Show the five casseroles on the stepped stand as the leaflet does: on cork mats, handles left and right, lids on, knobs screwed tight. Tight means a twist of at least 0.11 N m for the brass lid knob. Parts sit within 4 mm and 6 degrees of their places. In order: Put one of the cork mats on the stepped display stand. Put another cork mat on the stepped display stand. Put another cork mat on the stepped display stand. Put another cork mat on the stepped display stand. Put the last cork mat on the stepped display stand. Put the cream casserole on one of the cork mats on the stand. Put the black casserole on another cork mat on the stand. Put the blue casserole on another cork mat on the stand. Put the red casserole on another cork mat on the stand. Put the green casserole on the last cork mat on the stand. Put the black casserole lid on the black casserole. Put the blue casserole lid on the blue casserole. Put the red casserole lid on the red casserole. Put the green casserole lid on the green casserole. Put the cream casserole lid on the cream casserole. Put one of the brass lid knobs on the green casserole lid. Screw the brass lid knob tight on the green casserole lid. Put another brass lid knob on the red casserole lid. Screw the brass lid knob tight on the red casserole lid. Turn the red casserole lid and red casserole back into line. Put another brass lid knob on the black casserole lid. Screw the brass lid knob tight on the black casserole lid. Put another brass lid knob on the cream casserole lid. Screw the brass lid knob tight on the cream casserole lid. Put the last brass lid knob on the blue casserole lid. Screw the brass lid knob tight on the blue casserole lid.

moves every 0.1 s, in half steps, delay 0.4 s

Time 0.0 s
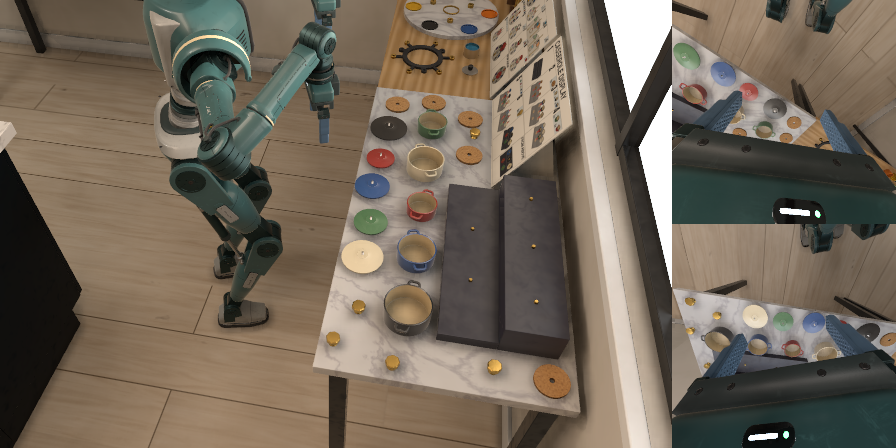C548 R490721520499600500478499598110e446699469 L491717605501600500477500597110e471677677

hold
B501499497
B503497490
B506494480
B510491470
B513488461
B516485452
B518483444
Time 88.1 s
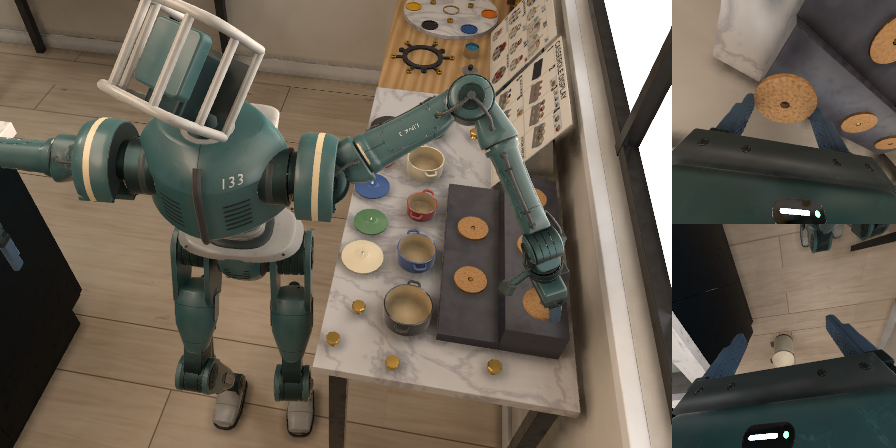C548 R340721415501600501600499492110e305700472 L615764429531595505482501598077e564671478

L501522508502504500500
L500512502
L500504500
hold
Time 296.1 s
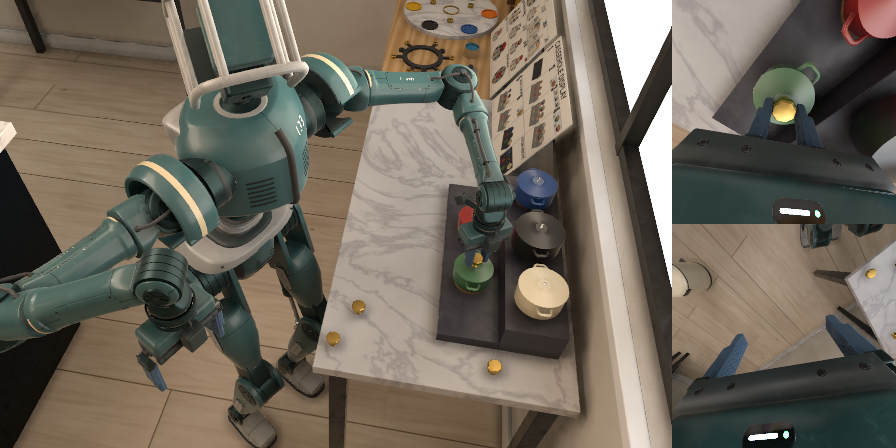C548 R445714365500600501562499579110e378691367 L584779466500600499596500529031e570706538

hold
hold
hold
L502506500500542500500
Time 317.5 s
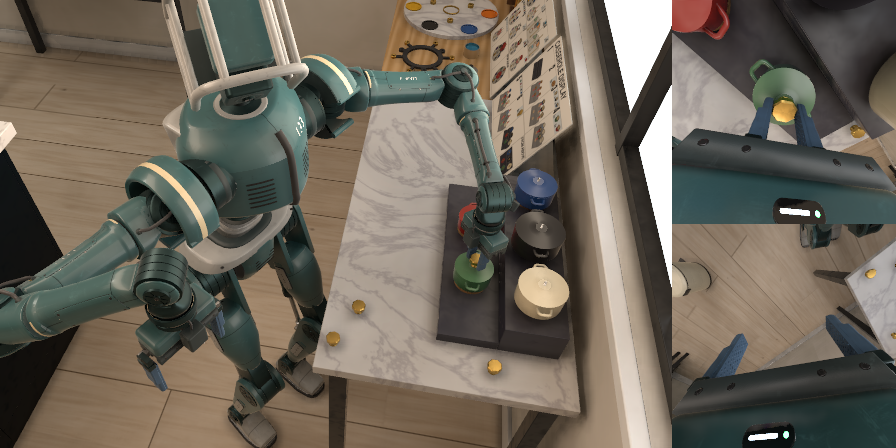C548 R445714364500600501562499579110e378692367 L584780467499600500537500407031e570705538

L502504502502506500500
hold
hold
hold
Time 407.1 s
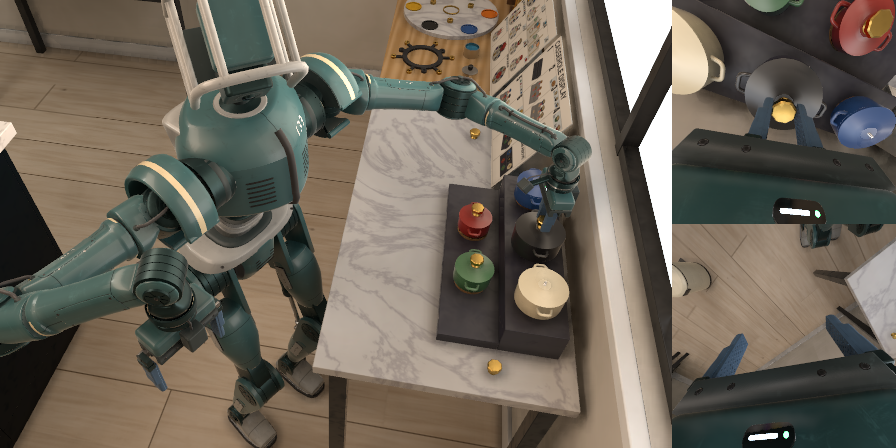C548 R445714364500600501562499579110e378692367 L623761481501600500510500600031e570711534

L500506500500608502500
L500506498500610500500
L500506498500610500500
L500506498500608500500
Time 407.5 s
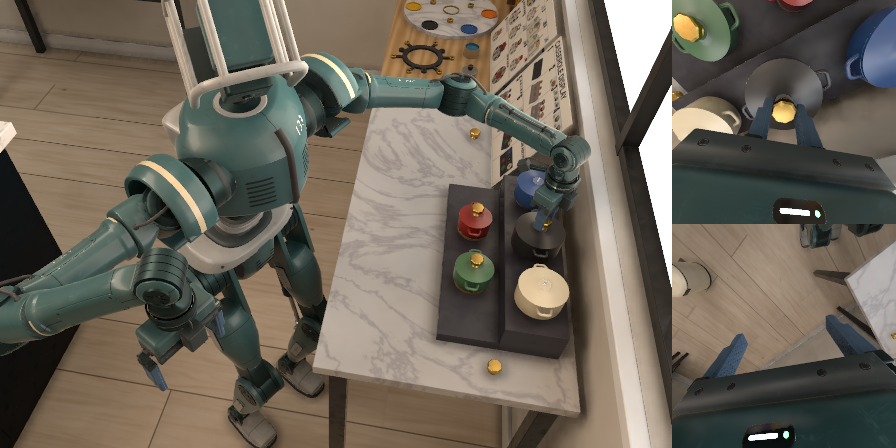C548 R445714365500600501562499579110e378692367 L622761481501600499580500560031e570709535

L500506498500610500500e500494502
L500506498500610500500e502492500
L498506500500606500500
L498506500500608500500
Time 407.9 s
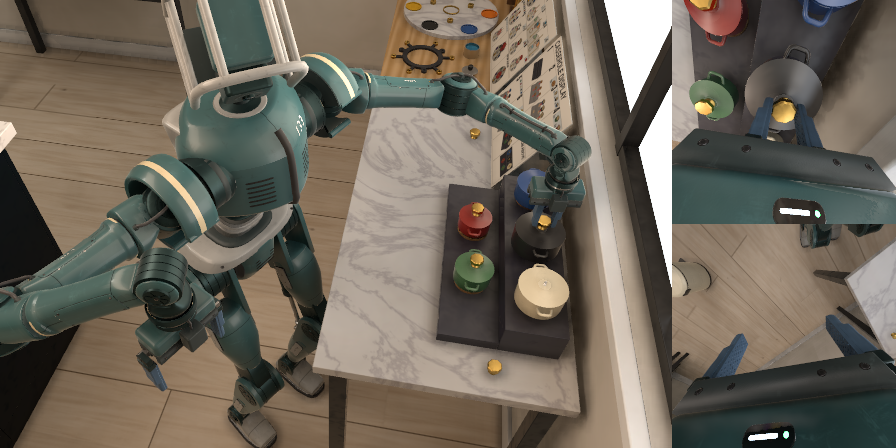C548 R445714365500600501562499579110e378692367 L622761481500600499599500483031e570709535

L500506500500608500500
L500506500500608500500
L500506500500602500500
L500506500502570500500
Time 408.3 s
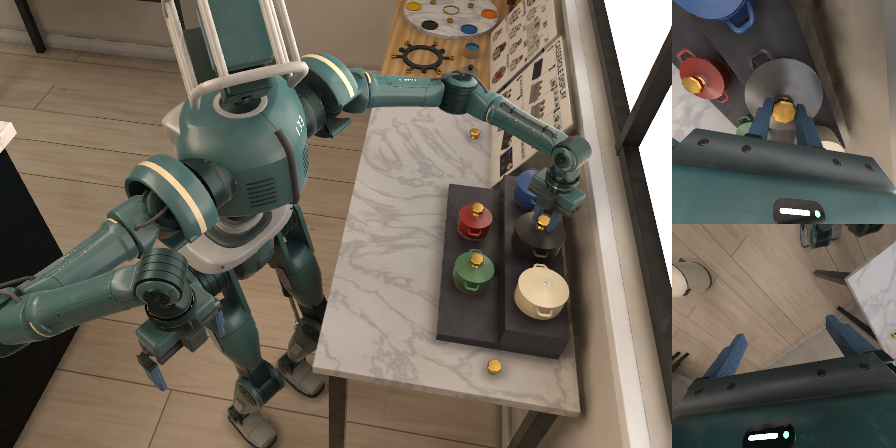C548 R445714364500600501562499579110e378693366 L622761482500600500555500416031e570708535

L500506500500534500500
L500506502500514500500
hold
hold
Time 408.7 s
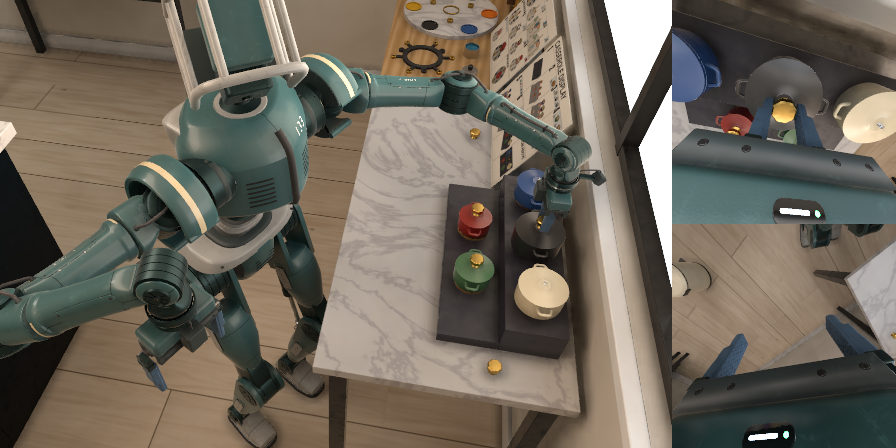C548 R445714364500600501562499579110e378693366 L623761482500600500478500402031e570708535

L498504500500500500515
L498502500e502492500
L500500500500496500500
L502496500500484500500
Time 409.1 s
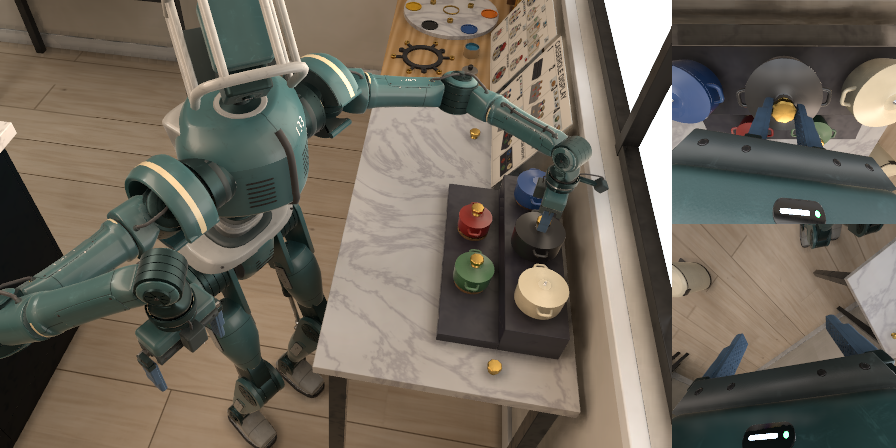C548 R445714364500600501562499579110e378693366 L623761482500600500462500407031e570708535

L500498500500450500500
L500500500500416500500
L500500502500402500500
L500500500500400500500
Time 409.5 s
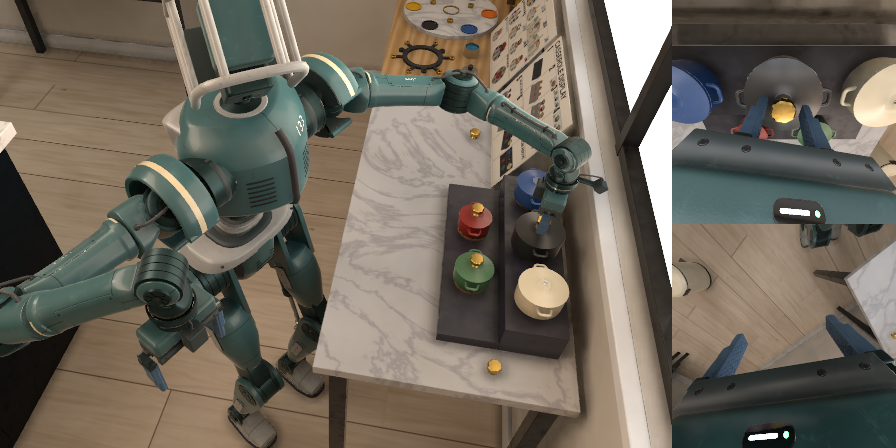C548 R445714364500600501562499579110e378692367 L623762482500600500463500407046e570707535

L498500500500398500500
L498500500500396500500e500498500
Re500500500 L500500500500398500500e500496500
L500500500500398500500
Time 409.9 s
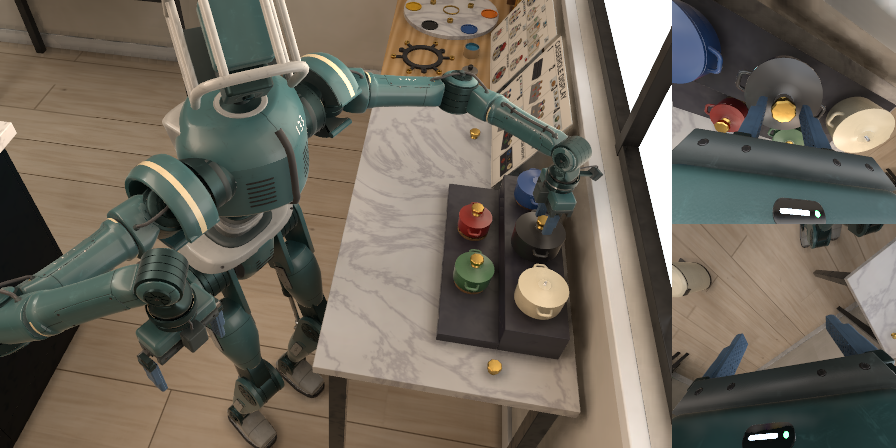C548 R445714364500600501562499579110e378692367 L622761482499600500515500401046e570708535

L500500500500398500500
L502500500500398500500
L502502500500398502500
L500502500500398502500
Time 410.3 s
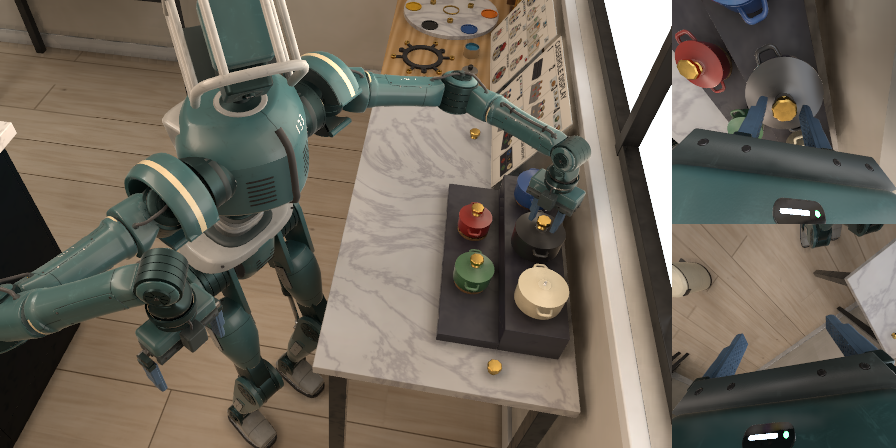C548 R445714364500600501562499579110e378691367 L622761481500600500580500440046e570708535

L500500498500400500500e500498500
L500498498500398500500
L500498500500398500500
L498500502500398500500
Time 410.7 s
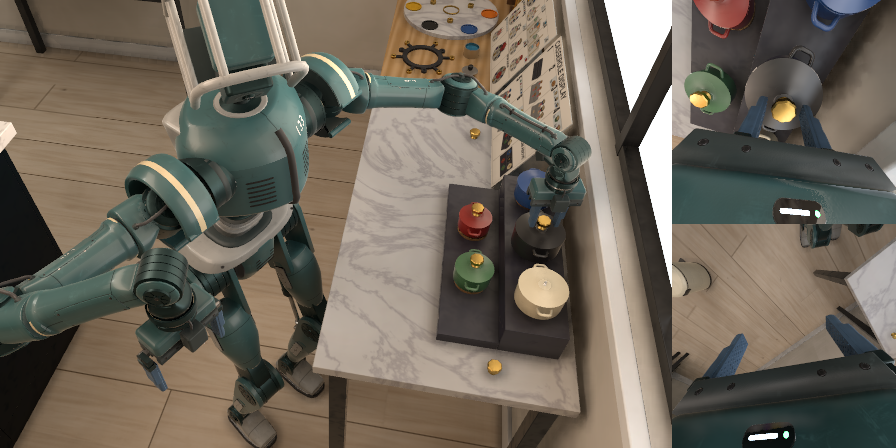C548 R445714364500600501562499579110e378692367 L622761481500600499599500513046e570709535

L500500500500398500500
L502502500500398500500
L500504500500398500500e500500500
L500502502500398500500
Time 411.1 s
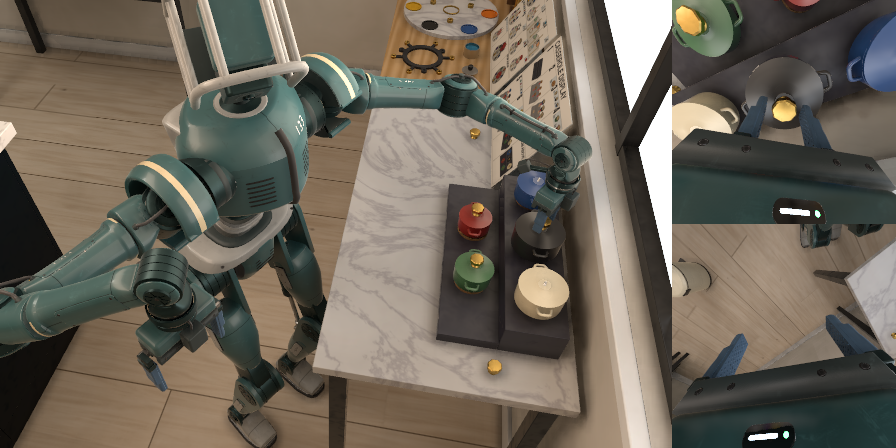C548 R445714364500600501562499579110e378692367 L623761480500600499562501578046e570710534

L500500502500400500500
L498500500500400500500
L500500500500398500500
L500500500500398500500
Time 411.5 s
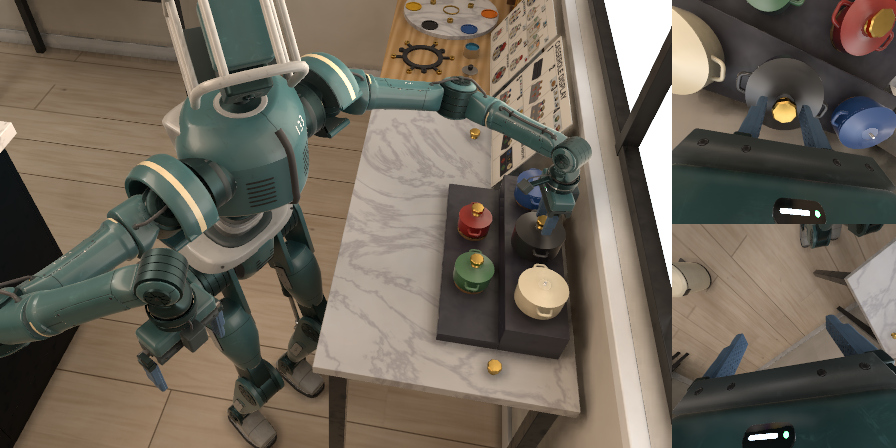C548 R445714364500600501562499579110e378692367 L623762480501600500490500600046e570711534

L500500500500398500500e500500502
Re500500500 L500498500500400500500e500498502
L500498500500400500500e500502500
Re498496502 L500500500500404500500
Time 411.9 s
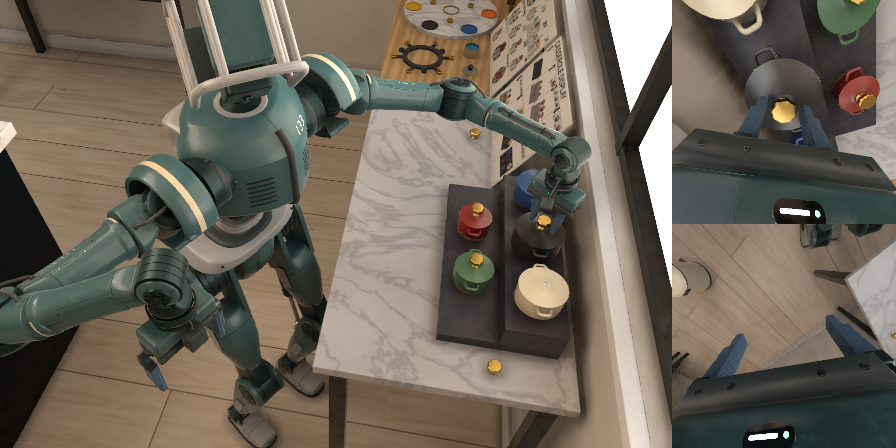C548 R445714364500600501562499579110e378692367 L624762481501600500424500565046e569712534

L500500500500432500500
L500500500500466500500
L500500500500488500500
hold
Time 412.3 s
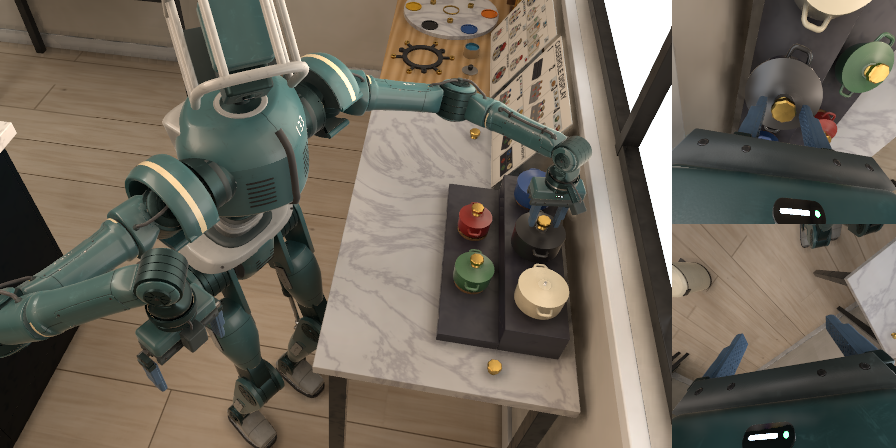C548 R445714364500600501562499579110e378693366 L623761482500600501400500494046e569713534

L500500500
L500500500500500500500
hold
hold
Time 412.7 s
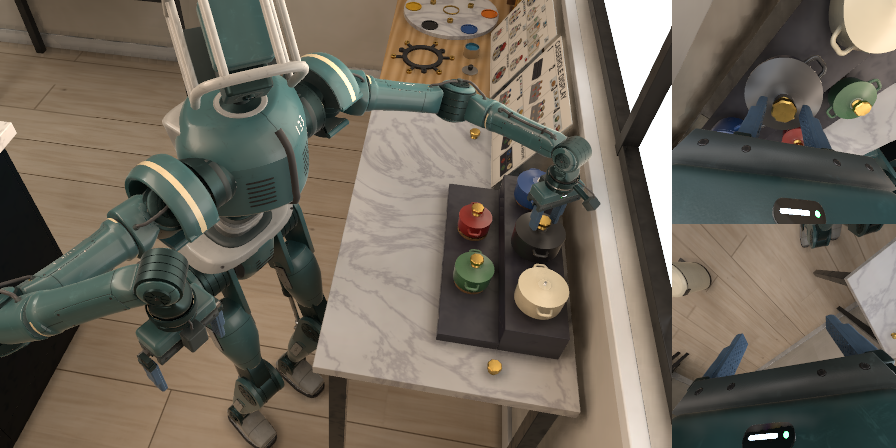C548 R445714364500600501562499579110e378692367 L623761482500600501408500461046e569713534

L500500500500500500460
L500500500500500500460
L500500500500500500460
hold
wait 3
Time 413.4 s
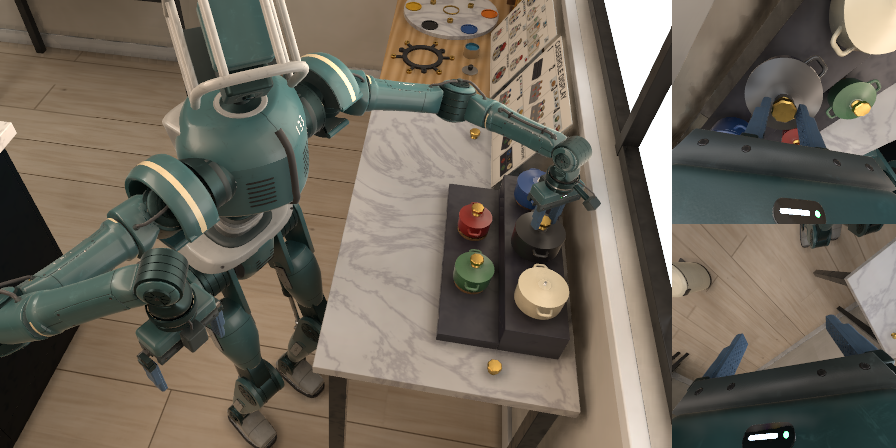C548 R445714364500600501562499579110e378692367 L623761482500600501408500461032e569713534

hold
L500504500500512500500
L500506500500530500500
L498506500500562500500
L498506500500590500500
L500506500500606500500
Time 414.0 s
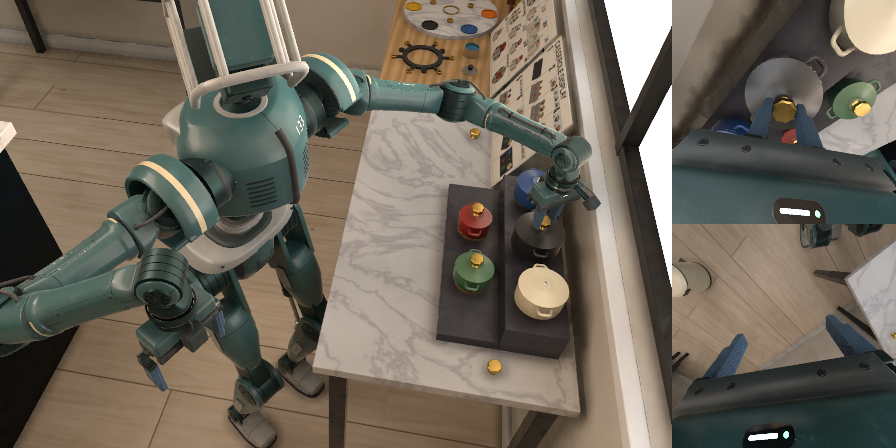C548 R445714364500600501562499579110e378692367 L623761482500600501408500462031e569713534

L500506500500610500500
L500506500500610500500
L500506500500610500500e501492504
L500506500500610500500e501490504
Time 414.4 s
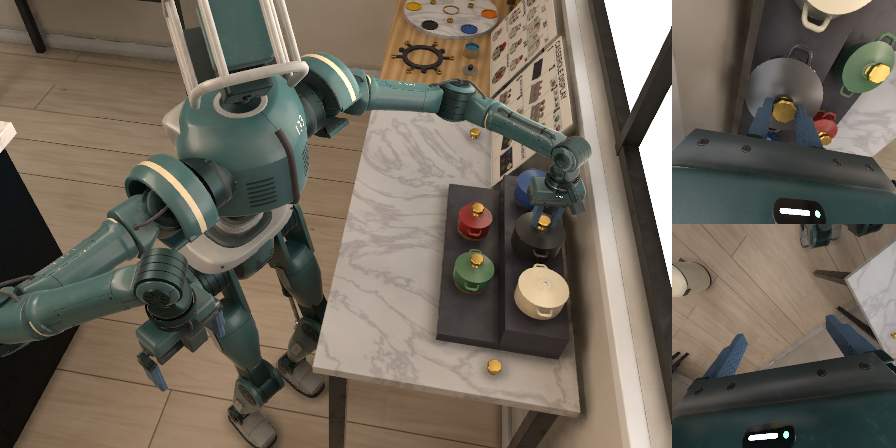C548 R445714364500600501562499579110e378692367 L624761482501600501401501513031e569713534

L500506500500610500500
L500506500500608500500
L500506500500608500500
L500506500500610500500
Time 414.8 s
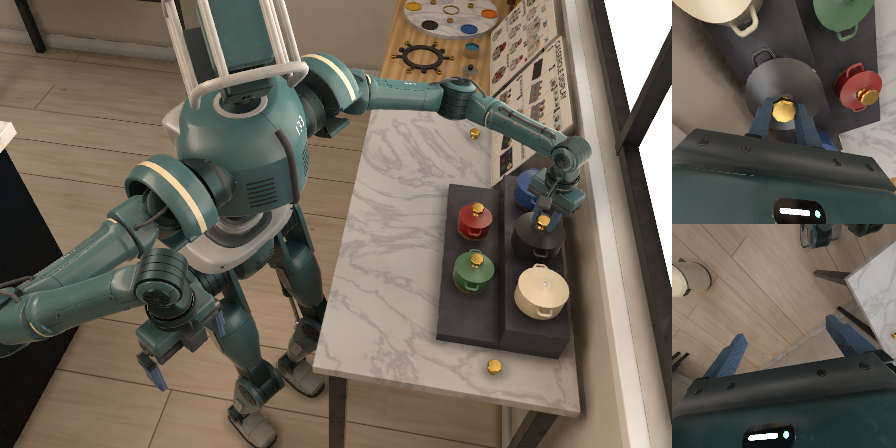C548 R445714364500600501562499579110e378693367 L624761481501600500442500582031e570712534

L500506500500610500500
L500506500500608500500e502492502
L500506500500608500500
L500506500500608500500
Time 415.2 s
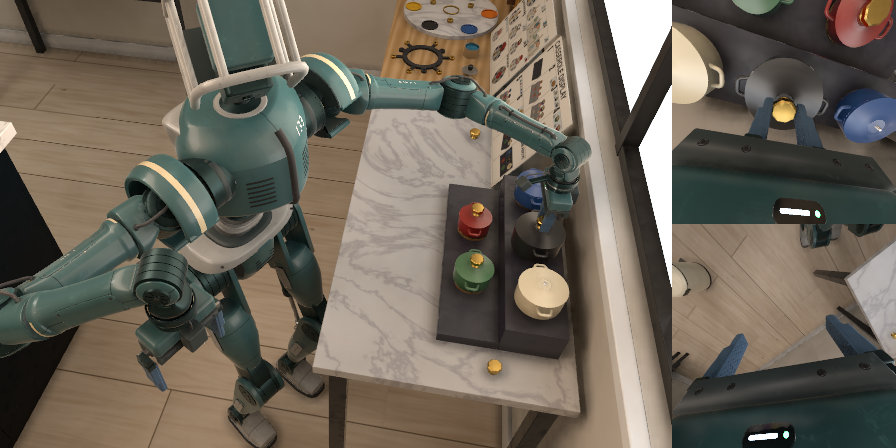C548 R445714364500600501562499579110e378693367 L623761481501600500520500598031e570711534

L500506502500610500500
L500506502500610500500
L500506502502610500500
L500506502502610500500e500492500
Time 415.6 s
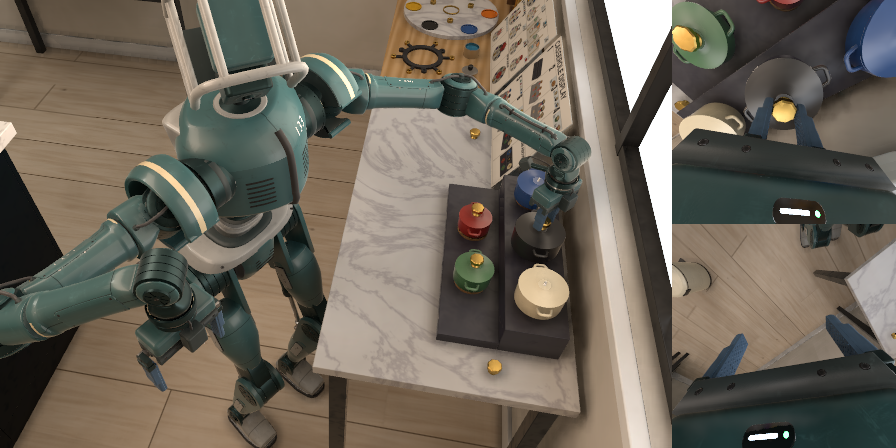C548 R445714364500600501562499579110e378693366 L622761481500600499585500552031e570710535

Re498496502 L500506502500608500500
L500504502500608500500
L500504502502608500500
L500506502502608500500
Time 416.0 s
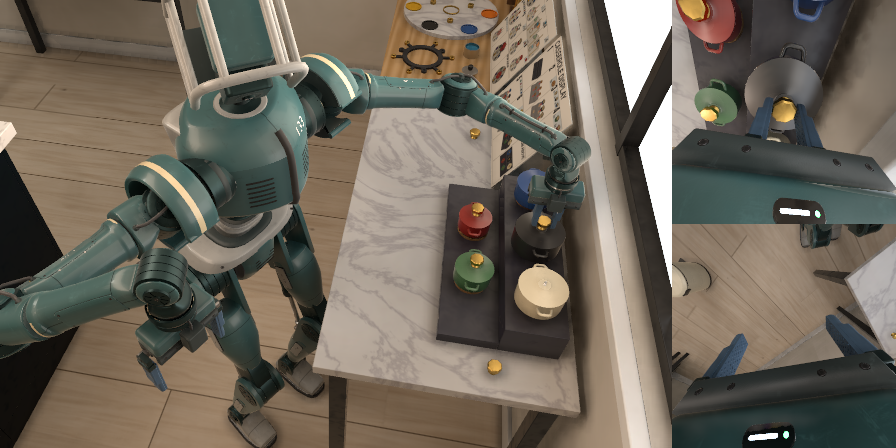C548 R445714364500600501562499579110e378693366 L622761481500600499596500473031e570709535

L500506502500608500500e502494500
L500506502500608500500e502492500
L502506502502602500500
L502506502502570500500
